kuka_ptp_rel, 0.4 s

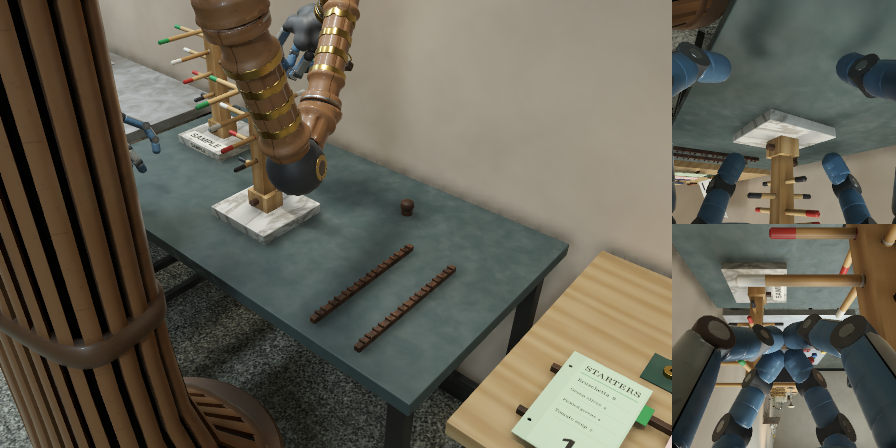R joints 21 14 -32 120 46 -109 -89, 577 -8 1132, 11 61 -79, -60 67 44, 7, tips 0 -13 176, 14 -2 176, -2 14 177, -14 2 177. L joints -49 -54 42 120 64 -58 -109, 333 323 881, 24 -49 -84, 37 84 -39, 120, tips 0 70 179, 70 0 179, 0 -70 179, -69 0 179. Torso joints 556. Camera -573 -857 1657, 70 44 -56, 53 -84 1

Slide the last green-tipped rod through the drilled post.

R: PTP_REL {A1 0.05, A2 -0.50, A3 -0.06, A4 0.51, A5 -0.23, A6 -0.15, A7 -0.02}
R: GRIP(0.0)
